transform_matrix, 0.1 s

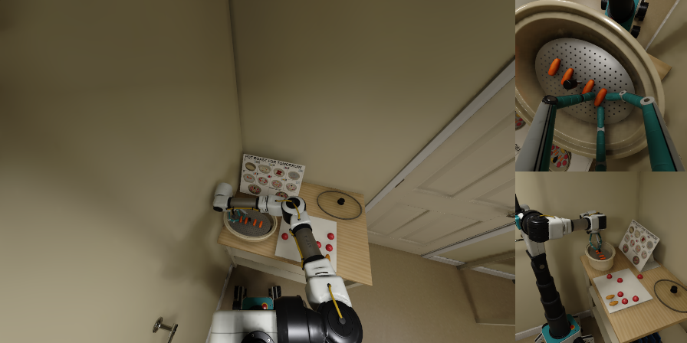R 526 110 102, -6 -21 -98, 24 94 -22, 24, tips 0 -20 199, 14 9 198, -17 9 199. Base. Camera 52 -2 1195, 61 0 -79, 0 -100 0
matrix: -0.968 0.242 -0.060 0.526 0.250 0.945 -0.211 0.110 0.005 -0.220 -0.976 0.102; gripper: 0.024; thumb: 0.000 -0.020 0.199; index: 0.014 0.009 0.198; middle: -0.017 0.009 0.199
base: 0.000 0.000 0.000

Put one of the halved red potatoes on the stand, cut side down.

matrix: -0.967 0.247 -0.062 0.526 0.254 0.944 -0.211 0.108 0.006 -0.220 -0.976 0.155; gripper: 0.029; thumb: 0.000 -0.021 0.199; index: 0.018 0.011 0.199; middle: -0.018 0.010 0.199
